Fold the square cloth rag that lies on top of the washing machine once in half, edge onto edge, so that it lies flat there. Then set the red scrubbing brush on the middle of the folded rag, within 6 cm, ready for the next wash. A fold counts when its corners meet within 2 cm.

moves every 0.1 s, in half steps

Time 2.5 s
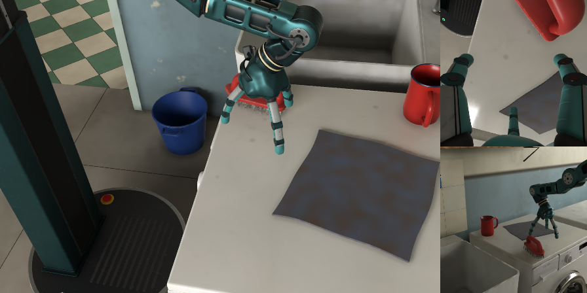C545 R510687449500600500598500478148t500416653i573542653m427542653e469604464

hold
R502500498498508498500t500506500i495497500m505497500
R507498495497522495500t500512500i490494500m510494500
R512496490497534495500t500511500i490494500m510494500
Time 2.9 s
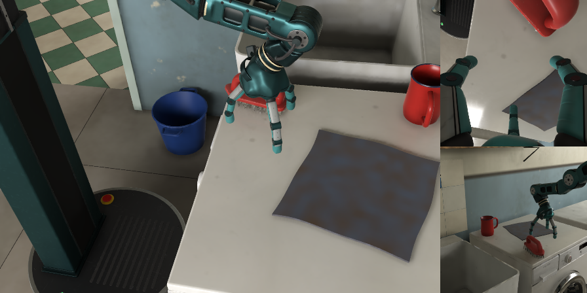C545 R511687448502600498595498468134t500425653i565538653m435538653e468606464

R517494487495546495500t500509500i491495500m509495500
R517494485495554495500t500506500i491495500m509495500
R513494486495558497500t500505500i491495500m509495500
R511490486496560499500t500505500i491495500m509495500
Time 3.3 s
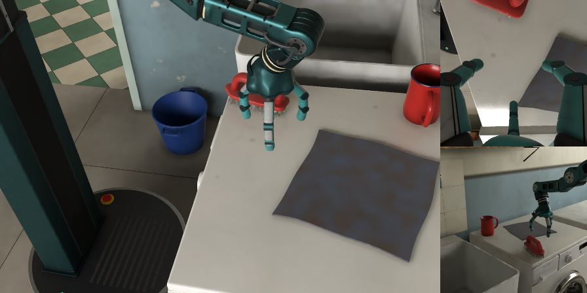C545 R515685445503600493574493433112t500433653i554531653m446531653e469603460

R509490486496562499500t500507500i491495500m509495500
R509490488498562502500t500508500i491495500m509495500
R506492489498560502500t500508500i490494500m510494500
R507490487498560502500t500508500i490494500m510494500
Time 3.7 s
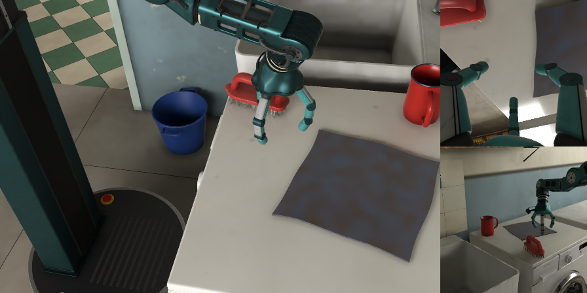C545 R516683443498600491537492407088t500443653i543525653m457525653e467604458

R507490487495562503500t500508500i496498500m504498500
R509488488495562503500t500508500i496498500m504498500
R507488487495562503500t500509500
R509488488496562501500t500503499i494496499m506496499
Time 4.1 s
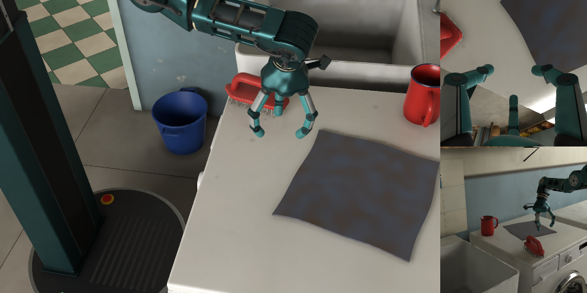C545 R518681440490599490491489401074t500453653i539522653m461522653e464607456

R511488486494560501500t500512497i482490495m518490495
R509488486494560501500t500501500i499499500m501499500
R509486486494560501500t500501501i505503501m495503501
R511486486494562499500
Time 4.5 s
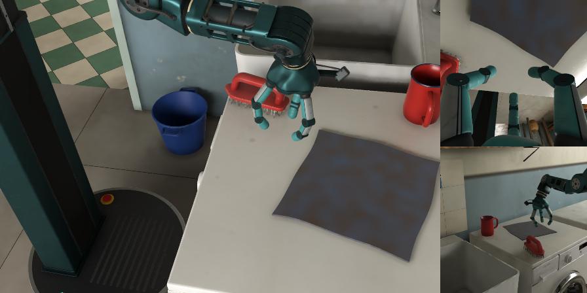C545 R520678437485599491449485415066t500456653i535520652m465520652e461611456

R511488486494562499500
R511488488495562497500
R511488488495560497500
R509488488495560495500
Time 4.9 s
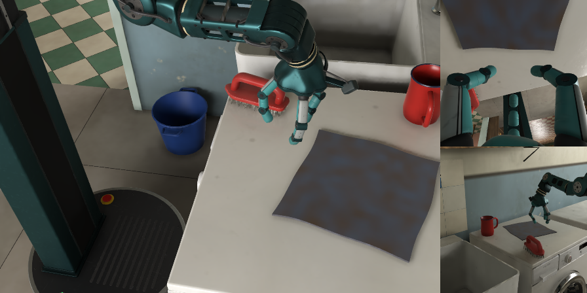C545 R522675434484599494416483448070t500456653i538522653m462522653e458614458

R509488488495562495500
R507492487495560493500
R507492487498560491500
R506492489498556491500
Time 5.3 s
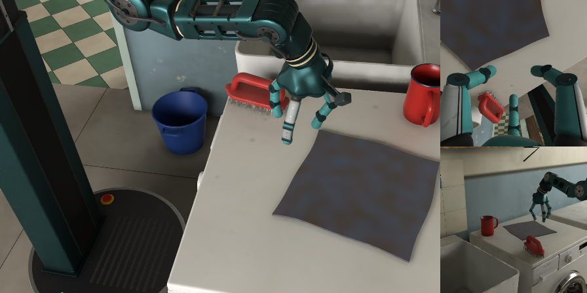C545 R524673431488599499401488490070t500456653i538522653m462522653e455618459

R506492489498548489500
R506494491500538490500
R506494493500530492500
R503496495499518496500
